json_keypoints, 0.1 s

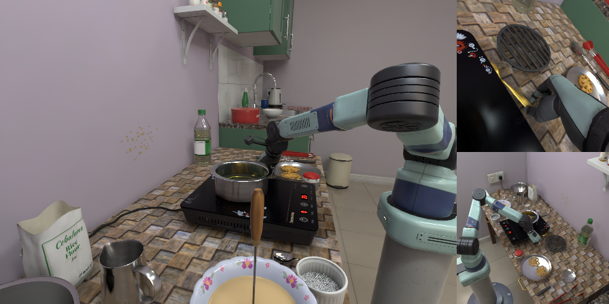R 511 -31 18, -1 22 -98, 45 -87 -20, 0, tips 16 35 124, 16 55 125, 7 44 67, -10 41 60, -21 40 54. Camera 380 789 380, 30 -91 -27, -95 -31 0
{"arm": {"points": [512.4, -57.6, 134.9, 506.2, -22.7, 19.8, 515.2, -40.1, 15.8], "thumb": [15.9, 34.6, 123.9], "index": [16.3, 55.0, 124.8], "middle": [6.6, 43.9, 67.1], "ring": [-9.6, 40.7, 60.0], "little": [-21.2, 40.1, 54.2]}}

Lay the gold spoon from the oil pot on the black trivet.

{"arm": {"points": [511.9, -58.4, 134.9, 505.7, -23.6, 19.8, 514.7, -41.0, 15.8], "thumb": [15.9, 39.5, 122.6], "index": [16.6, 51.4, 123.6], "middle": [6.6, 43.8, 66.5], "ring": [-9.7, 41.0, 59.6], "little": [-20.9, 40.2, 54.0]}}
